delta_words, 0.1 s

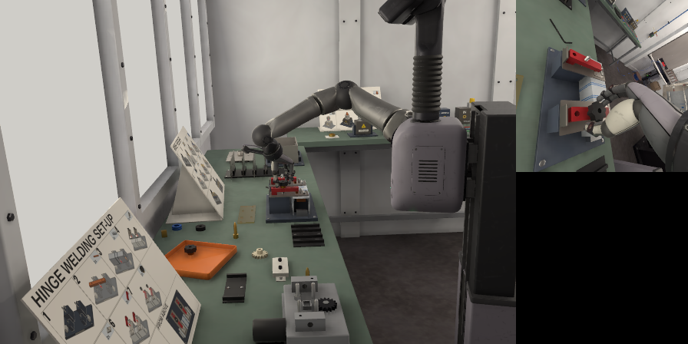R 60 438 1530, 0 100 0, 70 0 72, 41, tips 12 12 105, 20 67 105, 5 66 105, -9 34 55. Base. Camera 1403, -1 25 97, 100 5 0

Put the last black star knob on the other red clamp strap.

R up 16 tipaway 1 ccw 1 tipleft 2 close 1t501500500i500500500m500500500r500500501 B500500500
